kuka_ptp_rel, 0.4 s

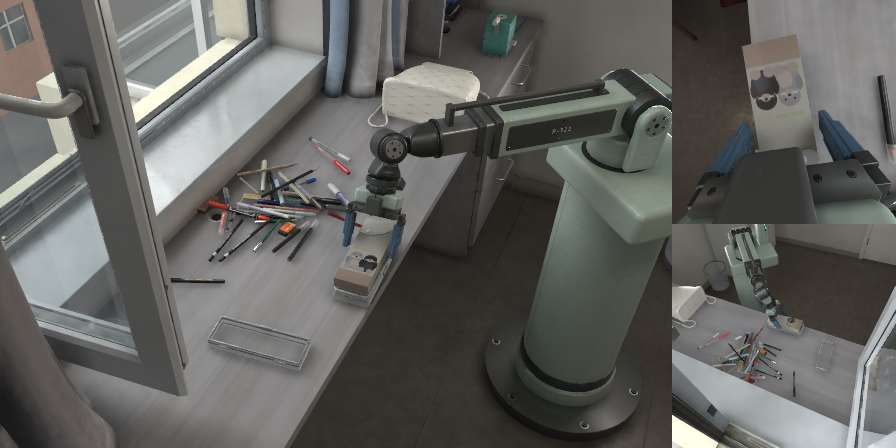R joints 3 90 13 62 22 -73 -56, 690 46 54, 30 35 -89, 76 -65 0, 94. Camera 1115 1065 1059, -25 -72 -65, -95 33 0

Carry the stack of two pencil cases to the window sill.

PTP_REL {A1 -0.09, A2 -1.46, A3 0.9, A4 0.6, A5 -2.65, A6 -0.50, A7 0.34}
